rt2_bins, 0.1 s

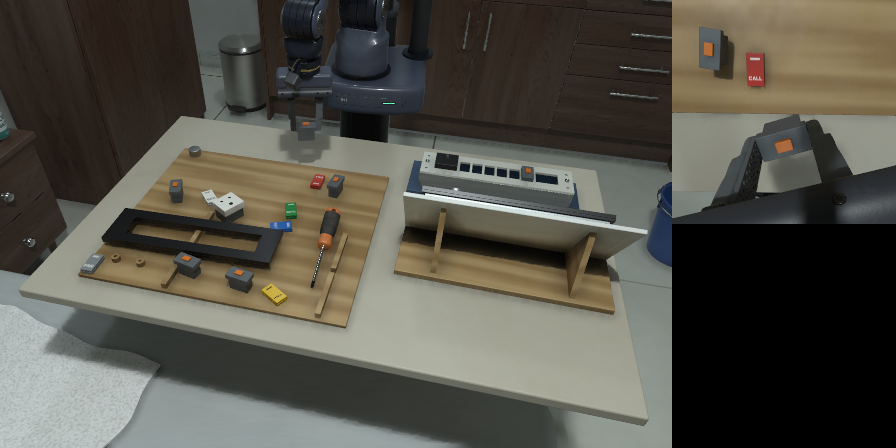R 469 -79 125, 1 0 -100, 21 -98 1, 43. Base. Camera 1483 125 715, -76 -10 -64, -14 99 0

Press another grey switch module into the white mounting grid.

0 129 149 128 127 128 143 179 128 128 128
